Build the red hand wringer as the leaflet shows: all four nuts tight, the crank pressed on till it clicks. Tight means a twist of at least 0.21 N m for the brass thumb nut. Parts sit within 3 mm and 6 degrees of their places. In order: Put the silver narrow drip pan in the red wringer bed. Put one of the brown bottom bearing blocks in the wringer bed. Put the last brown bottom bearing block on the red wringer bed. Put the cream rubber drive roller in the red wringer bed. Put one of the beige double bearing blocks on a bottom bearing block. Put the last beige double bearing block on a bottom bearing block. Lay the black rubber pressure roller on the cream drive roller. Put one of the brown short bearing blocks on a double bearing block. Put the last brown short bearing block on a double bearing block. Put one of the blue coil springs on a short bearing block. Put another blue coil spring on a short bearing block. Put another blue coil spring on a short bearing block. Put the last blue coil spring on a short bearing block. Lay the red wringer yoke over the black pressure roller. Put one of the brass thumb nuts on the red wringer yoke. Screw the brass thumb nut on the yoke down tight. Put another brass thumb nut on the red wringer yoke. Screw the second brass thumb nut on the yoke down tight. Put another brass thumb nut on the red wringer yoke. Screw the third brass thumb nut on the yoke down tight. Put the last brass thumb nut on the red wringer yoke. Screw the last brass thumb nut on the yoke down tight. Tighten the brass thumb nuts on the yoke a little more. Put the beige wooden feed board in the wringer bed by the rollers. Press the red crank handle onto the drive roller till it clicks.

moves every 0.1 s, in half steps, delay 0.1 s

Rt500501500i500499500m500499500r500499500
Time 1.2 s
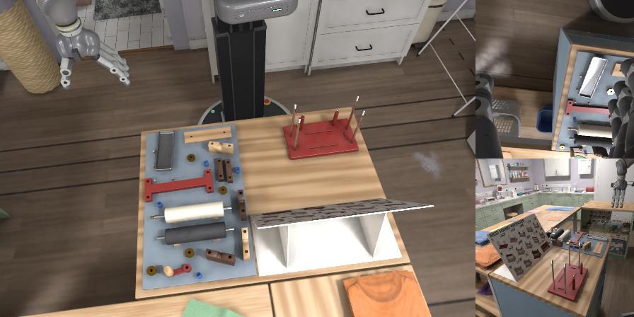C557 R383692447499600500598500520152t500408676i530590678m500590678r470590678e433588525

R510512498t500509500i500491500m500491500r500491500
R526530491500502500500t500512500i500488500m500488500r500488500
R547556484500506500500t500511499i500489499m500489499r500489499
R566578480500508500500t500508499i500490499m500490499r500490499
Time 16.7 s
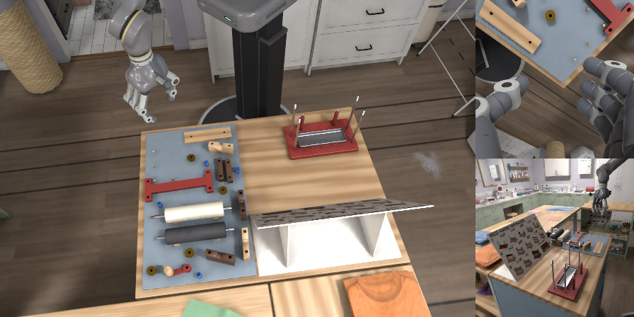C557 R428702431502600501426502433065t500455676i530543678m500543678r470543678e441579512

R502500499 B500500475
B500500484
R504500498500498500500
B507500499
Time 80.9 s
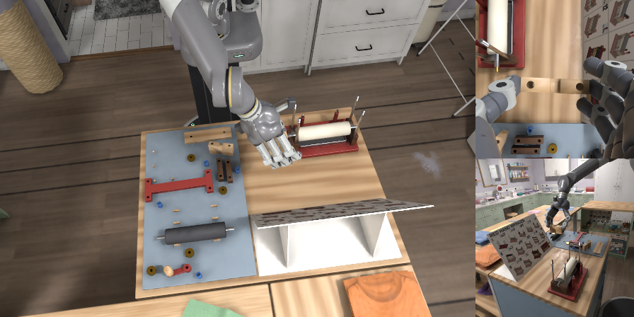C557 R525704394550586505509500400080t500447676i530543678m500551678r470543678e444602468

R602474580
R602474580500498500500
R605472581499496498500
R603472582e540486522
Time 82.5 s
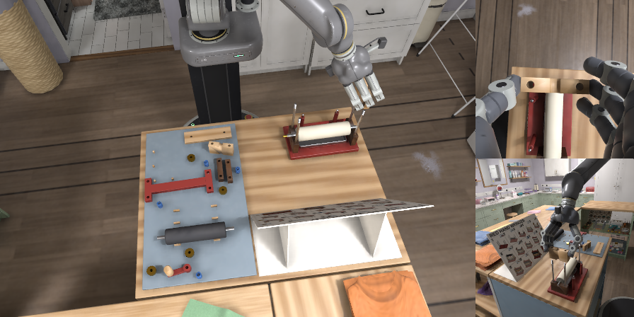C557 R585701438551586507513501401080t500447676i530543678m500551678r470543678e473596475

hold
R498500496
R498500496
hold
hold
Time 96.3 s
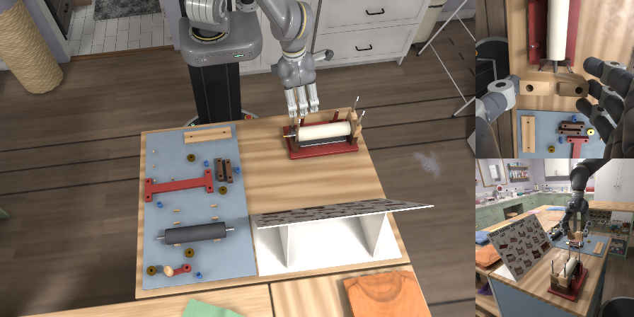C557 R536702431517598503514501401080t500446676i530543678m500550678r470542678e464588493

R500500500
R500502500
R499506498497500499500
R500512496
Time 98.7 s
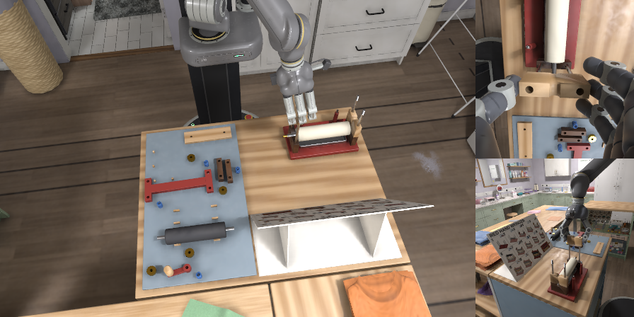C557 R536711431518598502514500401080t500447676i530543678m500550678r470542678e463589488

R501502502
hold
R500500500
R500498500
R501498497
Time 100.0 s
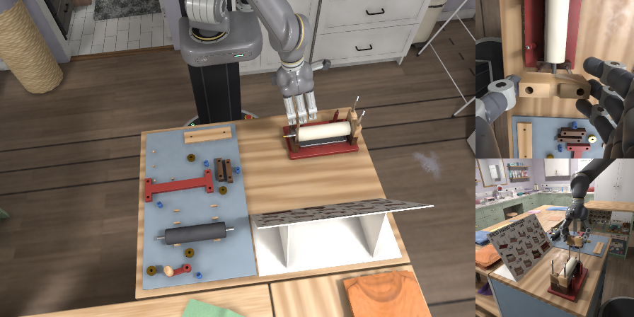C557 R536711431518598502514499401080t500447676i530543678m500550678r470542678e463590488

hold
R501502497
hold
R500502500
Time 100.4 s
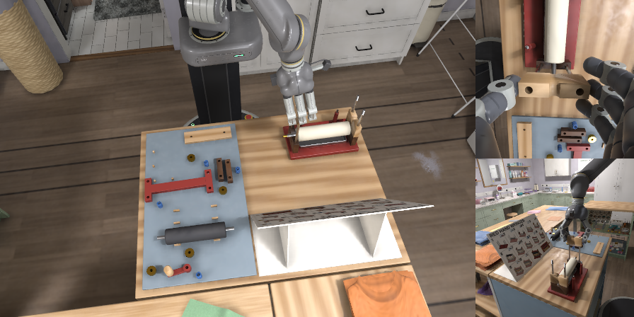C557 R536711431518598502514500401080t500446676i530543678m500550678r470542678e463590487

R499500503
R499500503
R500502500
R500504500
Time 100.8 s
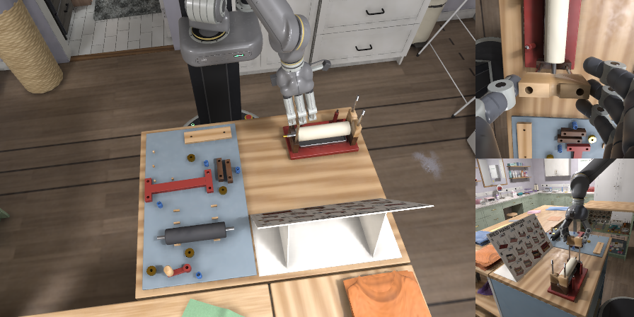C557 R536711431518598502514499401080t500446676i530543678m500550678r470542678e463590487

hold
hold
hold
R500516500
R500532500
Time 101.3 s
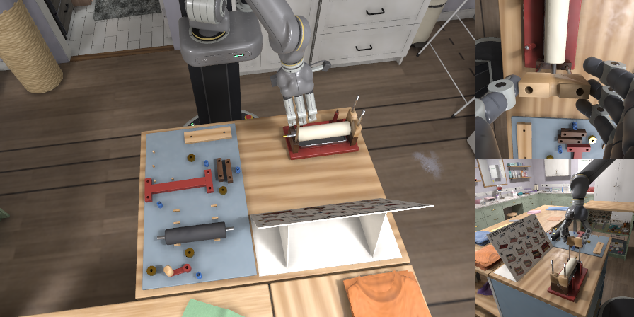C557 R536712431518598502514499401080t500446676i530543678m500550678r470542678e463590487

R498538501
R499536503
R499534503e497512473
R500536500
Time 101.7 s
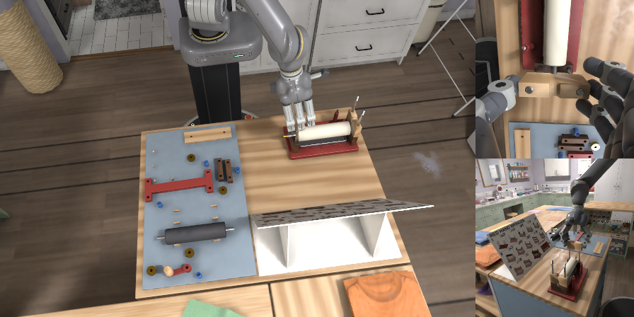C557 R536720431518598502514500401080t500447676i530543678m500550678r470542678e464592481

R498538501
R499538503
R501538502
R500536500
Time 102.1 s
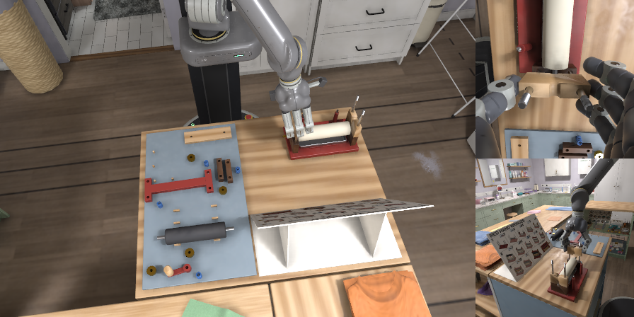C557 R536728431518598502514500401080t500447676i530543678m500550678r470542678e464595475

R500532500
R501526502
R499518503
R500510500
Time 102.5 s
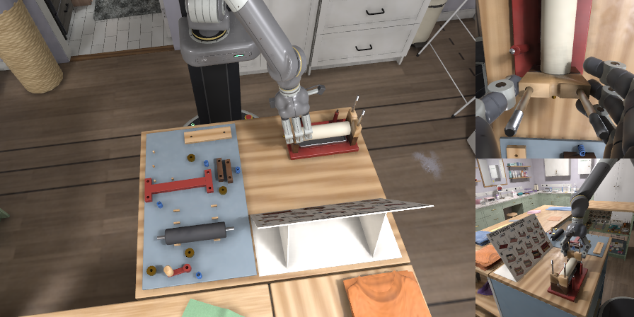C557 R536735431518598502514500401080t500447676i530543678m500550678r470542678e466598470

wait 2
Rt500502500m500495500
Rt500501500m500498500
Rt500499500i500501500m500501500r500501500
Rt500498500i500503500m500502500r500503500
Rt500496500i500504500m500503500r500504500
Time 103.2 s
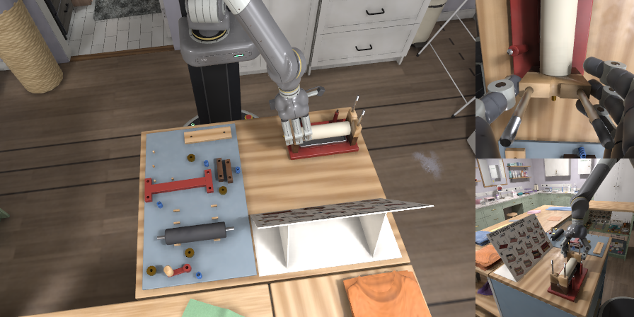C557 R536737431518598502514499401082t500446676i530543678m500552678r470542678e466598469

Rt500495500i500505500m500504500r500505500
Rt500494500i500512500m500507500r500513500
Rt500497500m500505500
Ri500508500m500502499
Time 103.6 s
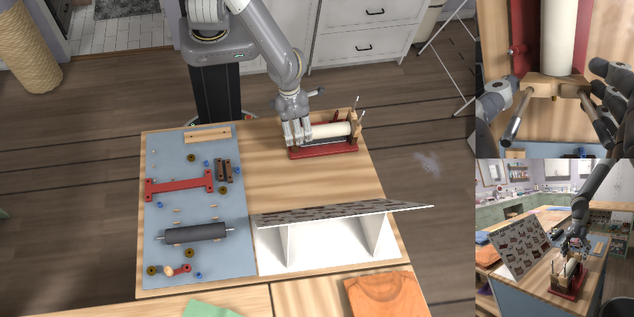C557 R536737431518598502514500401093t500441676i530552678m500557679r470552678e466598469

R498500501
R498498501
R500486500
R499470498
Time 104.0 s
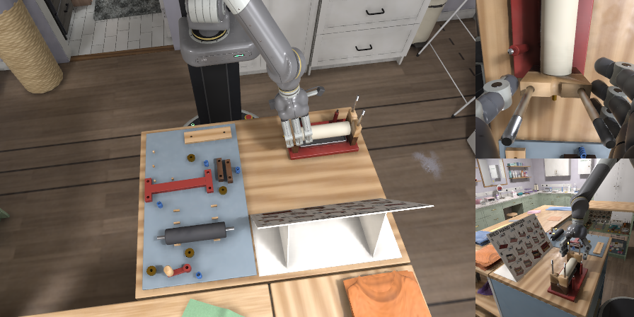C557 R536736431518598502514500401094t500441676i530557678m500558678r470557678e466598469

R499448498
R500430500
R503416501
R503414501
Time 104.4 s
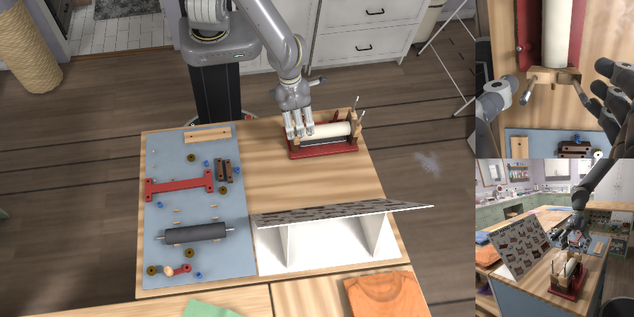C557 R536723431518598501514499401094t500441676i530557678m500558678r470557678e464594477

R503430501e491482545
R500452500e493490529
R500476500e497496512
hold
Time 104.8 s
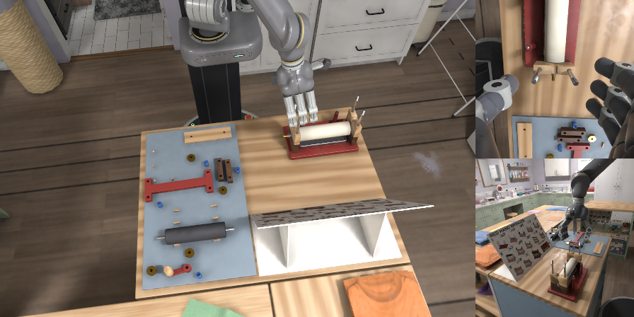C557 R536710431518598501514499401094t500441676i530557678m500558678r470557678e463590488

hold
hold
R488488488t500505500i500496500m500495500r500495500
R473476473498500501500t500513500i500488500m500487500r500487500
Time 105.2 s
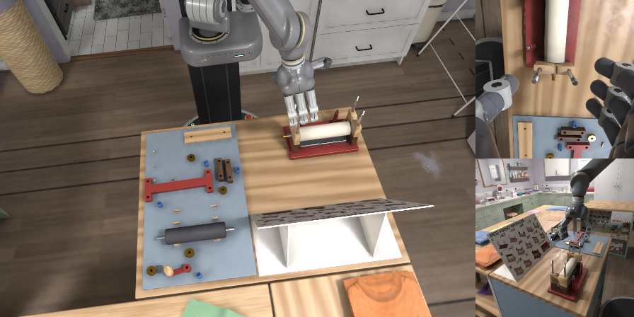C557 R536709431518598502514500401094t500441676i530557678m500558678r470557678e463590488

R452486449497500503500t500512500i500488500
R435502430t500511500i500488500m500488500r500489500
R423520413498500505500t500504500i500495500m500495500r500495500
R414530407496502506500t500505500i500495500m500496500r500496500
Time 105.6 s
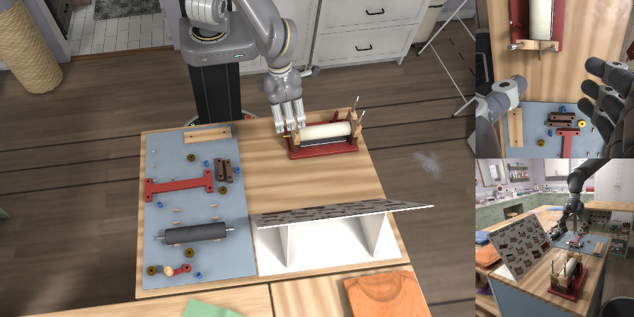C557 R524707418516599501514498401067t500453676i530544678m500544678r470543678e460590487

R411536406496502506500i500498500r500499500
R411538406496500506500t500511498i500494499m500494500r500495500
R415540404496500506500t500504499i500498500m500498500r500498500e466538441
R419538404494502507500t500499500i500500501m500500501r500500501e467540440
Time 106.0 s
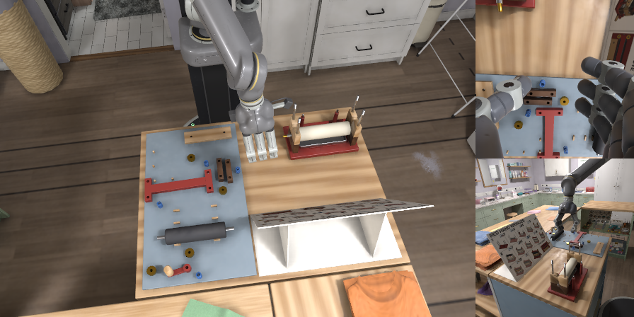C557 R504715397512599499514497401057t500460675i530539678m500540678r470540678e453596474

R419536404494502507500i500502501
R417536405493502505500i500501500m500501500r500501500
R415536404493502505500
R413536400494500507500
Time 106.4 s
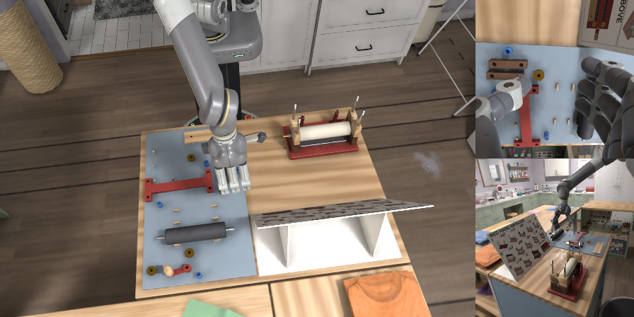C557 R484724376508600496513495401060t500457676i530541678m500540678r470541678e446606461

R415538404496500506500
R417542409496502506500
R427542418493502505500
R442540431493500505500
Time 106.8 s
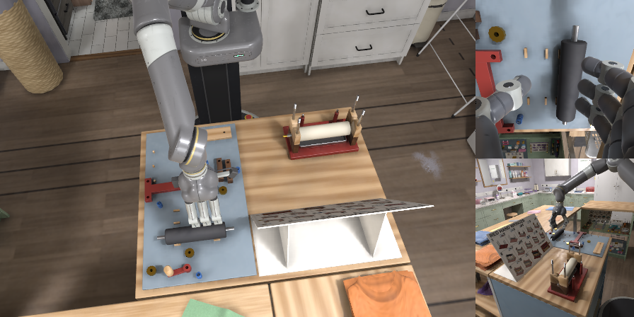C557 R465733356504600494512494401060t500457676i530541678m500540678r470541678e441620449

R462540453
R479538472e491536480
R490524487496500502500e493520490
Re497502499
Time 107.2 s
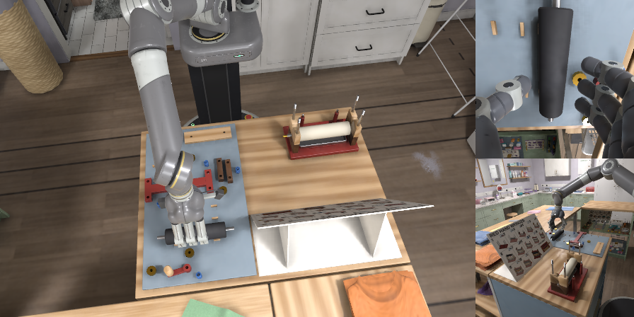C557 R457741347502600493512493401060t500457676i530541678m500540678r470541678e439630442

hold
hold
R502518504
R502534506
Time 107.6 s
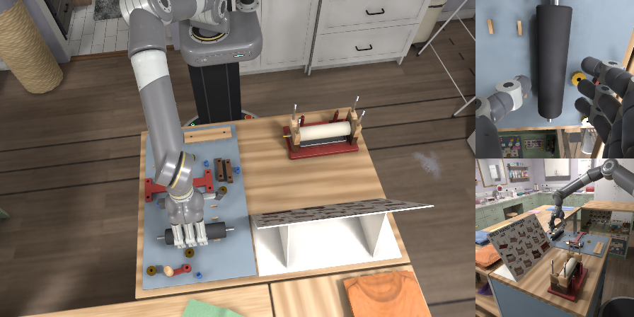C557 R457742347501600492512491401060t500457676i530541678m500540678r470541678e438631441

R503540503
R502538499
R500530500
R500516500
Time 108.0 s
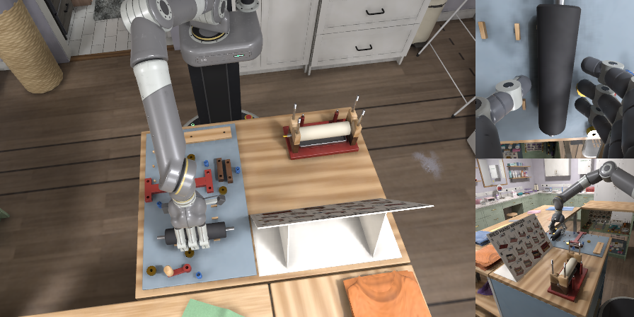C557 R457750348501600492512492401060t500457676i530541678m500540678r470541678e438634439

R501510502
R501508502
hold
hold
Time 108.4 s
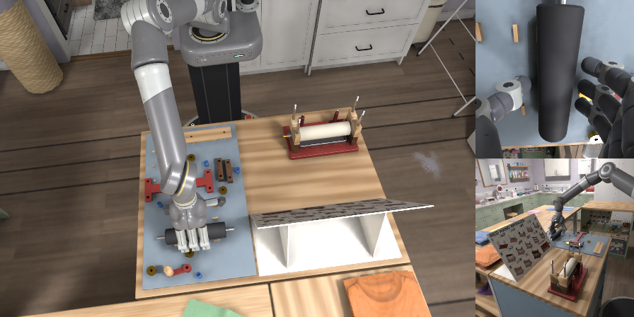C557 R457753348501600492512491401060t500457676i530541678m500540678r470541678e438635439

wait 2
Rt500504500i500496500m500496500r500496500
Rt500512500i500488500m500488500r500488500
Ri500488500m500488500r500488500
Rt500503500i500498500m500499500r500499500
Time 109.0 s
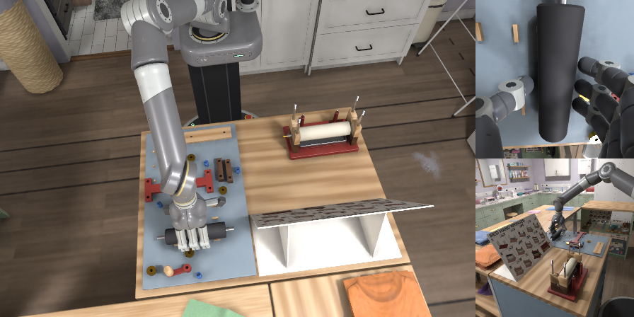C557 R457753348501600492512491401048t500463676i530534678m500534678r470534678e438635439

Rt500508498i500498499m500498499r500498499
Rt500517494i500493497m500493497r500493497
Rt500522492i500489497m500488497r500489497
Rt500520493
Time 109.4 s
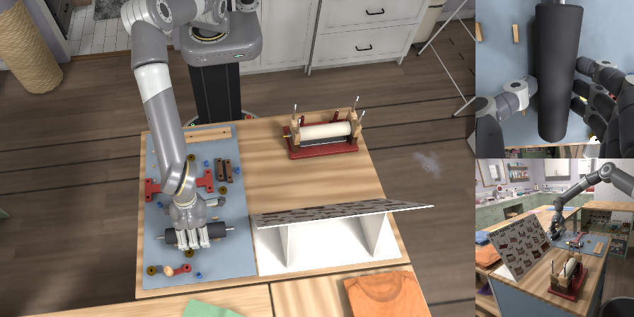C557 R457753348502600492512491401041t500467675i530532677m500532677r470532677e438635439

Rt500523493i500486497m500486497r500487497
Rt500522493
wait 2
R501478502
R506454504
R522438516
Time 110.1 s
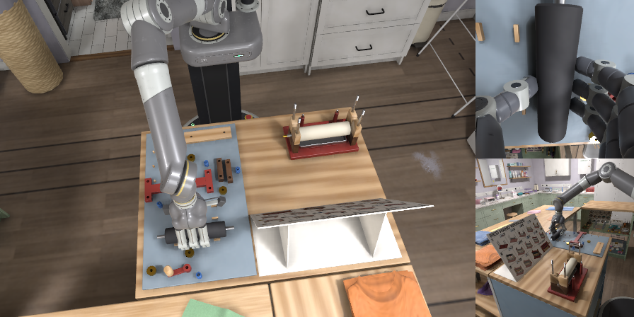C557 R457751348502600492512492401041t500467675i530531678m500531678r470531677e438635439

R541434535
R562436552e519440538
R574440566e523438542
R583446575e531438546
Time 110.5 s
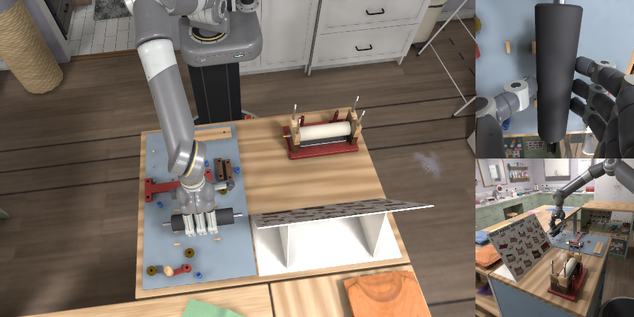C557 R466738355502600491512491401041t500467675i530531678m500531678r470531677e442623446

R589448579e537440545
R592450582e538444547
R595450583
R596450585503498501500
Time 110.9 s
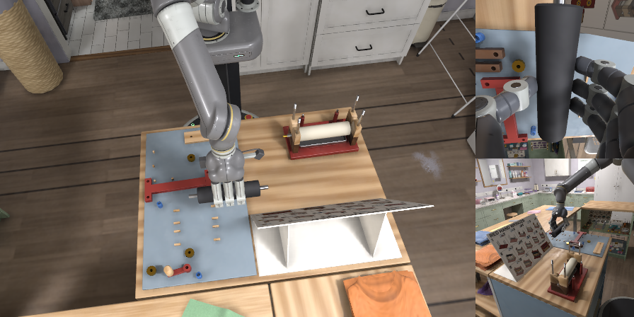C557 R486727372501600491512491401041t500467675i530531678m500531678r470531677e449609457

R595452583
R594454581
R591454580
R593454579
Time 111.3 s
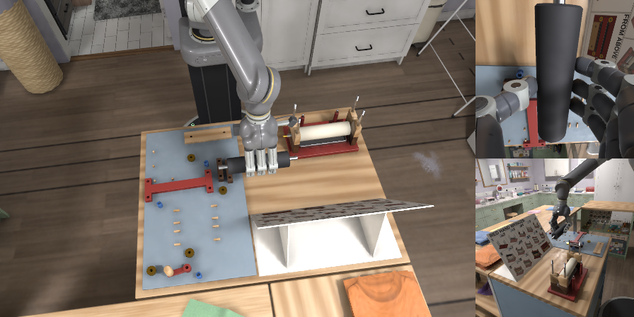C557 R507717390501600491513491401041t500467675i530531678m500531678r470531677e459599468

R597454582e530480539
R594452581e527482536
R590450577
R592452578
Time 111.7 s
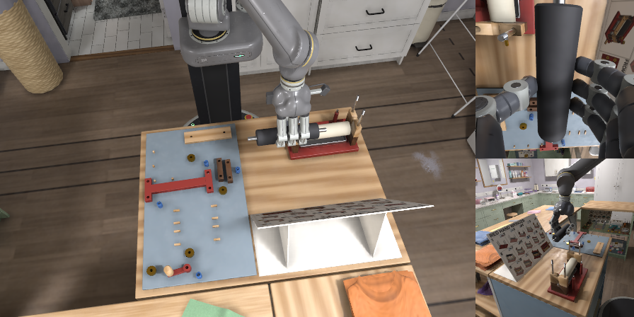C557 R529707408501600491513491401041t500467675i530531678m500531678r470531677e467594477

R593460579
R591480578
R585504575
R566534556
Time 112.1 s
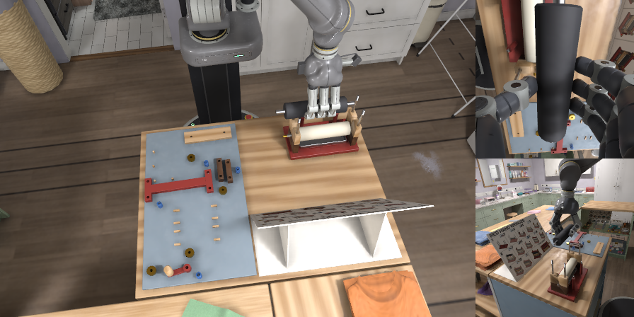C557 R552700427501600492513492401040t500467675i530531678m500531678r470531677e476593482

R547556538
R529572522e525524461
R516576511e521526458
R504568505
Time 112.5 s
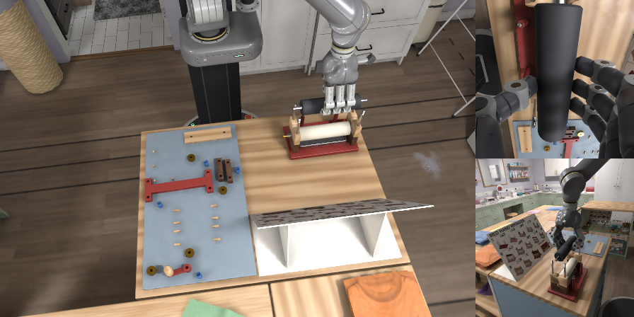C557 R561711434500600492513492401040t500467675i530531678m500531678r470531677e482596476

R500552500
R498526501
hold
R498496501
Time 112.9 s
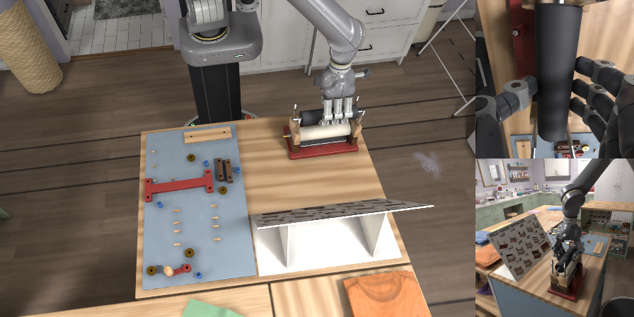C557 R562723435501600492513492401040t500467675i530531678m500531678r470531677e485600471

hold
R499498498
R497504497
R495508498498500501500
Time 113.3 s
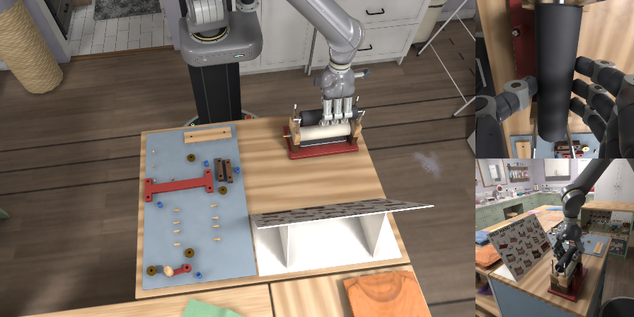C557 R562723435501600492513492401040t500467675i530531678m500531678r470531677e485600471

R497508499
R498504501
R498502501
R496502502
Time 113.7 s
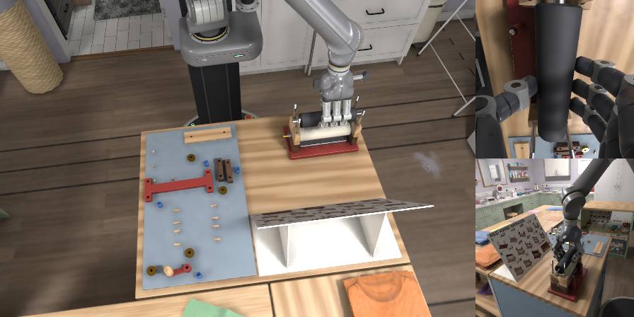C557 R562725434500600491513491401040t500467675i530531678m500531678r470531677e485601470

R498504501
R497502499
hold
R499498503
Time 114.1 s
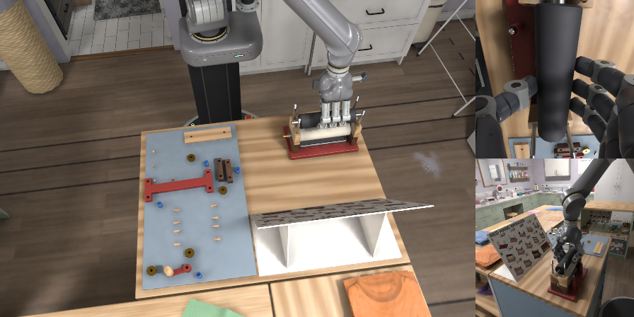C557 R561727434500600491513491401040t500467675i530531678m500531678r470531677e486601470

R501498502
hold
R500498500
R500508500
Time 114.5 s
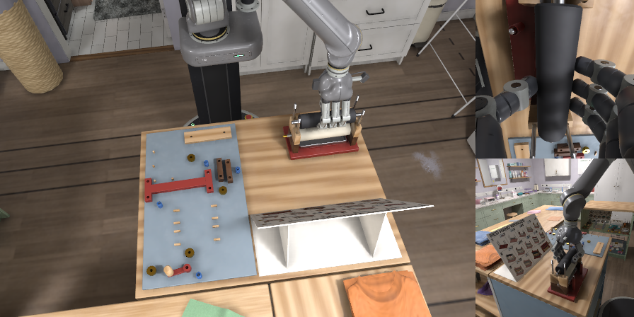C557 R561727434500600491513491401040t500467675i530531678m500531678r470531677e486601470

R501516502
R501516502
R499510503
R498506501
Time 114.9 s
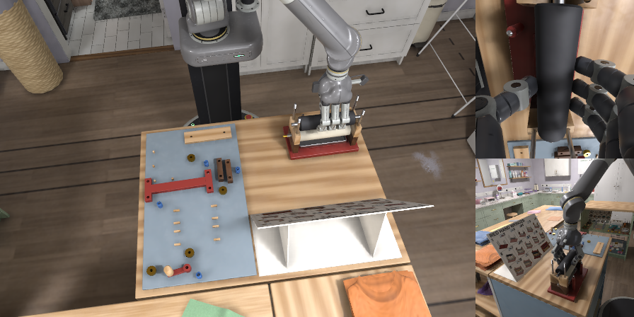C557 R562730434500600491513491401040t500467675i530531678m500531678r470531677e487602468

R499504498
R500502500
hold
hold
R500502500t500517495i500490498m500490498r500491499
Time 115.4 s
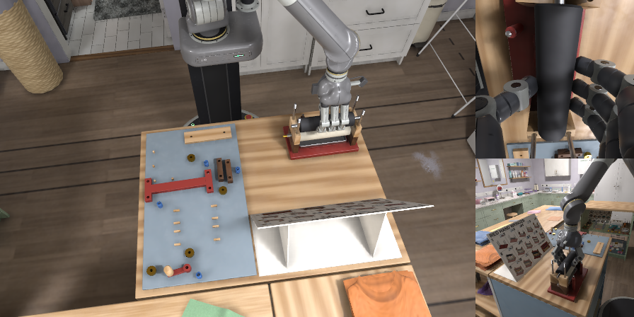C557 R562731434501600491513491401040t500467675i530531678m500531678r470531677e487603468

R498502501501500502500t500506498i500497499m500497499r500497499
Rt500499500i500501500m500501500r500501500
Rt500498500i500502500m500502500r500502500
Rt500497500i500503500m500503500r500503500
Rt500496500i500504500m500504500r500504500
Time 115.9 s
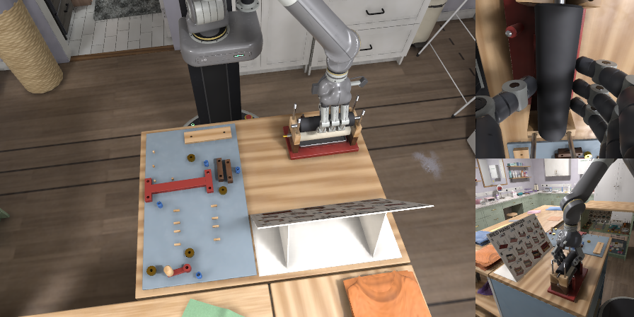C557 R561731434500600492513492401045t500465675i530533678m500533678r470533678e488603468

Rt500494500i500506500m500505500r500505500
R499500498t500495501i500504500
hold
hold
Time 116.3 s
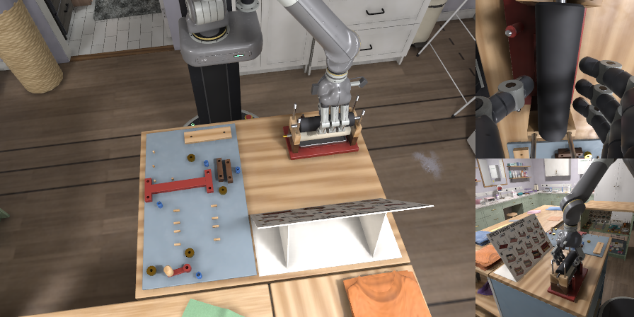C557 R561732434500600492513492401055t500460675i530538678m500538678r470538678e488603467

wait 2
R500498500
R500490500
R500482500
R498478501
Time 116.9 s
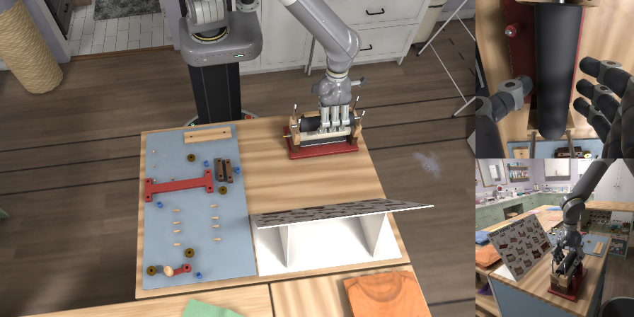C557 R561730434500600492513492401056t500459676i530538678m500538678r470538678e487603468

R498480501
R501488502
hold
R500500500
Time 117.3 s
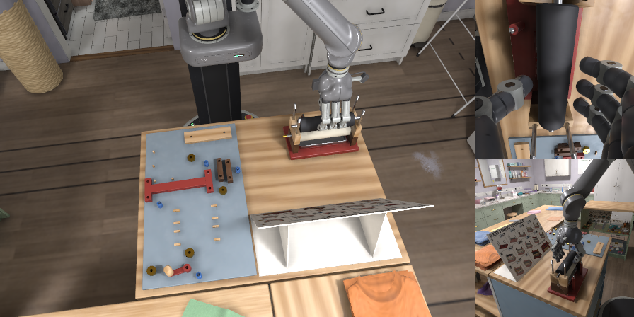C557 R561727434500600492513492401056t500459676i530539678m500538678r470539678e486601470

hold
Ri500501500r500501500
Rt500492502i500513503m500508502r500513503
Rt500476505i500540502m500524504r500540502
Rt500459502i500563492m500541502r500563492
